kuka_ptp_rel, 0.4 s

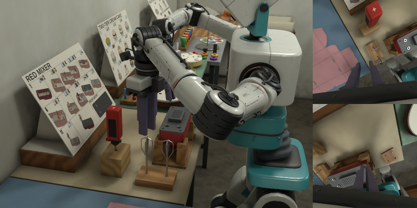R joints 107 26 -93 106 -63 86 -70, 352 -40 990, -18 11 -98, -51 -86 0, 8. L joints 118 73 -92 119 110 -108 28, 348 331 1048, 0 0 -100, -35 -94 0, 30. Torso joints 333. Base. Camera 114 1247 1549, 20 -89 -41, -97 -23 1

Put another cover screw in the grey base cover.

R: PTP_REL {A1 0.67, A2 -0.59, A3 -0.79, A4 1.25, A5 0.37, A6 -1.32, A7 0.80}
R: GRIP(0.0)
L: PTP_REL {A1 -0.10, A2 0.02, A3 -0.07, A4 0.06, A5 -0.10, A6 0.12, A7 0.00}
SET_torso({t1 0.9})
